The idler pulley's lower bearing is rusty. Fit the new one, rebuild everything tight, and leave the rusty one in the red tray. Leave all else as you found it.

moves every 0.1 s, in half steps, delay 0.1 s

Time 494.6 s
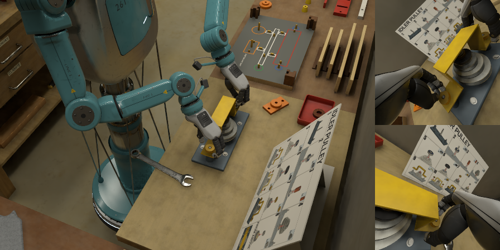C548 R504739447500600501563501422050t514512624i523577625m507577626e418692443 L528738494501600500425501567000t506449617i528444626m510444625e512670581

R496500499500444500500t501502500 Lt512486494i493520492m495516492
R498498498500442498500
R498498498500442498500 Li497521491
R498498500500442500500e490462443 Lt513485493i496522491m498517491
R498498498500442500500
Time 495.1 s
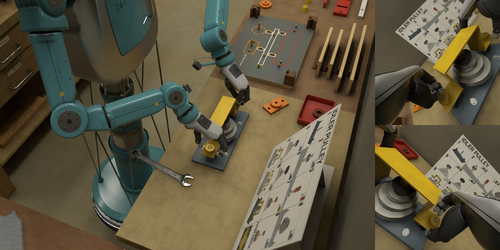C548 R504740446500600500592500461045t515517624i523577625m507576626e412687431 L527738494501600500426501567000t505449618i524444627m507444626e512670581

R498500498500446500500
R498500500500454500500 Li492520492
R498498502502468500500
R498498500502484500500 Li491519492
R498498500 Lt513485493m502518490
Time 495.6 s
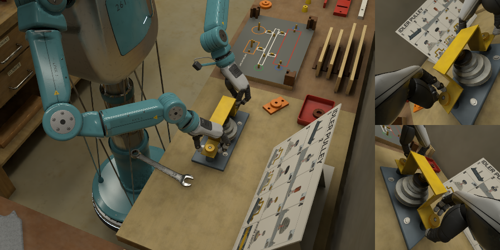C548 R504740446500600500600500504045t515517624i523577625m507576626e412678421 L527738493501600500426501567000t504449618i529448626m503444626e512670581

hold
Lm501519490
Lt513485494
hold
Li490518493
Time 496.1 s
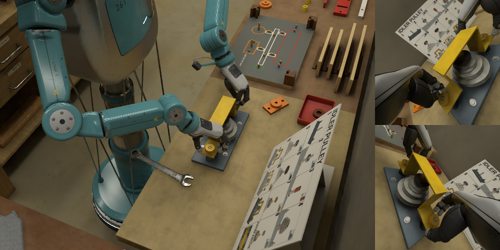C548 R504740446500600500600500507045t515517624i523577625m507576626e412677420 L527738493501600500426501567000t505447618i529448626m507444627e512670581

Lt512485493
Lm497520489
hold
R498498502
hold
R498498502
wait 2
Rt500505500i500496500m500494500
hold
Ri500496500m500494500
Rt500504500i500496501m500494500
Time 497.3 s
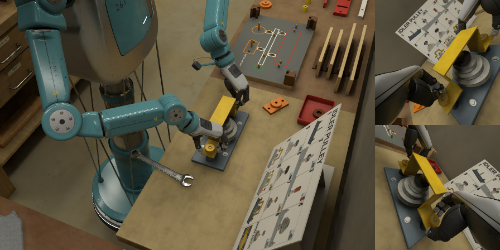C548 R504739446500600500600500506038t515520624i523574625m507572626e412677420 L527738493501600500426501567000t506447618i528448626m508443627e512670581

Rt500504500m500494500
Rt500504500i500495500m500494500
Rt500504500i500493500m500494500
Rt500505500i500493500m500499500
Rt500502500i500494500m500500499
